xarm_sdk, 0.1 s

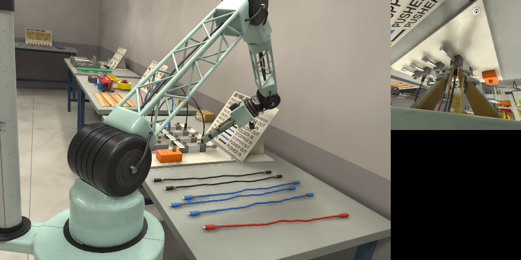R 780 -255 88, 15 69 -71, -98 22 0, 19. Base. Camera -617 -176 534, 96 -1 -29, 3 -99 13
arm.set_servo_cartesian([780.5, -255.4, 87.6, -180.0, 45.2, -102.5])
arm.set_gripper_position(90)
base.move(0.0, 0.0, 0.0)

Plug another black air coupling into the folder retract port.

arm.set_servo_cartesian([780.4, -255.4, 87.5, -180.0, 45.2, -102.5])
arm.set_gripper_position(118)
base.move(0.1, 0.0, 0.0)
